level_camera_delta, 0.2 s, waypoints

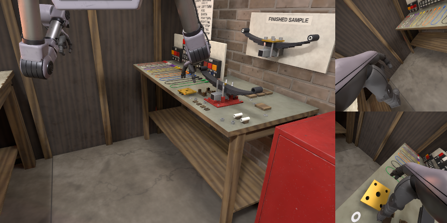R 128 393 1355, -1 100 0, -50 0 87, 96, tips 15 -12 123, 26 105 124, 5 106 125, -11 40 66, -27 38 59. L -537 210 1207, 0 100 0, 7 0 -100, 38, tips 15 -10 115, 24 -82 117, 5 -43 74, -11 -40 66, -27 -38 59. Base. Camera 1353, 0 41 91, 100 1 0

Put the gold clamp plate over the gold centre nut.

R499547499500500500499t500500500i500500500m500500500r500500500l500500500 L500500499500500500499t500500500i500500500m500500500r500500500l500500500 B500500500
